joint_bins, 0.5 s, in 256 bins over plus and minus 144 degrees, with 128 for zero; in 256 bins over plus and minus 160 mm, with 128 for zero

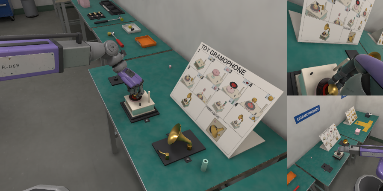R joints -15 77 87 -36 -66 79, 665 69 85, 0 2 -100, 61 -79 -1, 16, tips 15 31 121, 24 62 123, 6 63 122, -8 28 64, -17 31 56. Torso joints 712. Base. Camera 375 -658 692, 33 71 -62, 91 -42 -1

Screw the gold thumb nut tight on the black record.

129 130 219 139 96 172 4 128 129 128 128 129 128 128 128 128 128 128 128 128 128 128 128 128 128 128
